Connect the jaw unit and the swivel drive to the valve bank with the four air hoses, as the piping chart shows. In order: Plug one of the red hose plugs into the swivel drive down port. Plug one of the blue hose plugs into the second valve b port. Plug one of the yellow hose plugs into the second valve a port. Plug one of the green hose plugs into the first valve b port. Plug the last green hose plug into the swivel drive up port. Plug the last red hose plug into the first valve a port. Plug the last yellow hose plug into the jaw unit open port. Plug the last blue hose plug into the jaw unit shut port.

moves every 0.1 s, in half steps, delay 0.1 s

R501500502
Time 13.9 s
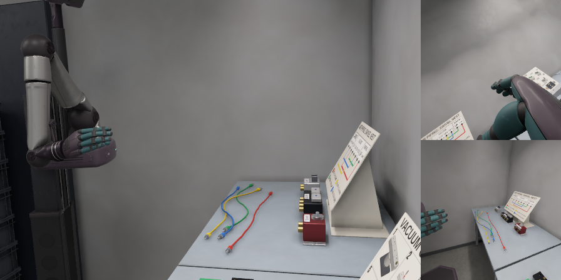C508 R414533555595504532530458415096t515488623i521606624m504606625r487607622l472604602e358461577

hold
R505502502501500502500
R513504499503498505500
R523508501506496511500
R533514498509494516500e513486511
R542520497512494521500e515484515
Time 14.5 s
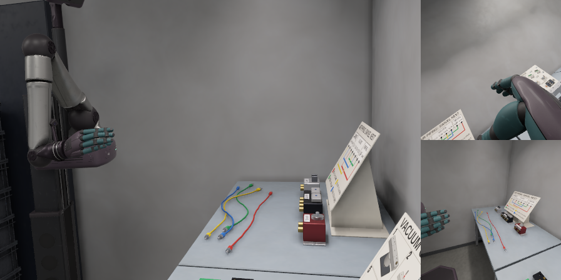C508 R416534554594505533532460414096t515488623i521606624m504606625r487607622l472604602e359460577

R551524497515494526500e520480519
R555528497516496530500e526476522
R561530498518496533500e529474527
R564532496520498537500e531472531
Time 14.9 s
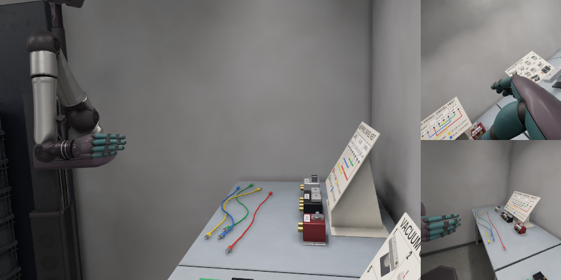C508 R424539554591516537540473413096t515488623i521606624m504606625r487607622l472604602e363457580

R565534498521500541500e534468536
R565534498520504544500e534468541
R563536497519508547500e534466545
R558534498517512548500e533468548
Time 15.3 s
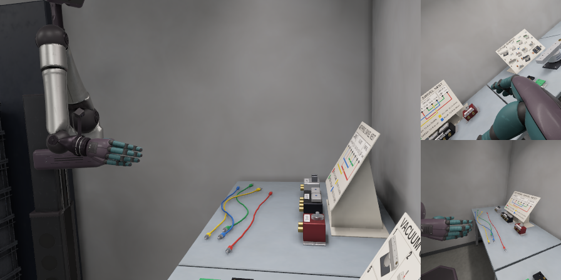C508 R436546553586532541545495411096t515488623i521606624m504606625r487607622l472604602e368452586

R553530496515516549500e531468552
R545526495514520550500e529468553
R536522494511526549500e527470553
R526516490507530546500e525472553
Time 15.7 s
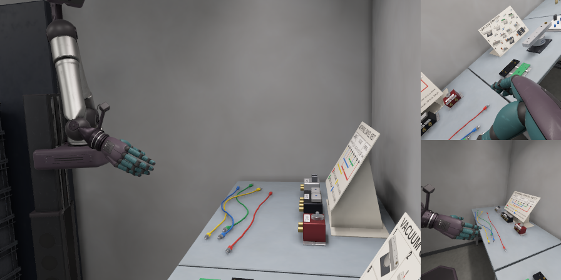C508 R445552552577551539536516408096t515488623i521606624m504606625r487607622l472604602e374447594

R518510490505534545500e521476555
R510502490501536543500e517478552
R503494489497540540500e515480551
R495486487493542536500e512482546
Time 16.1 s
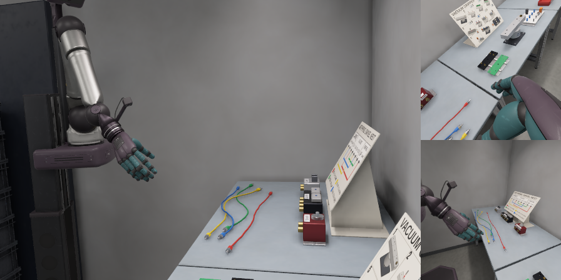C508 R449556550567569527511527404096t515488623i521606624m504606625r487607622l472604602e378443603

R486480487492544534500e510486543
R480476484490544531500e509488536
R472476486490544528500e508492530
R467476486491542525500
